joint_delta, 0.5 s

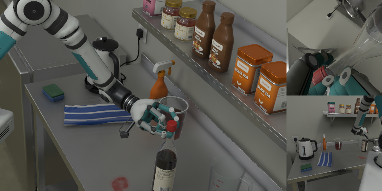R joints 57 32 115 -118 62 61, 239 -629 1145, -32 -93 -18, 94 -33 0, 27, tips 0 -16 148, -21 7 86, 14 19 143, -12 22 144, 15 6 110. Torso joints 765. Camera -972 -830 2060, 81 20 -54, 29 -95 8

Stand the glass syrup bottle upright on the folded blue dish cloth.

R396434574526520499485t500524485i501499508m492487492r504486493l505501487
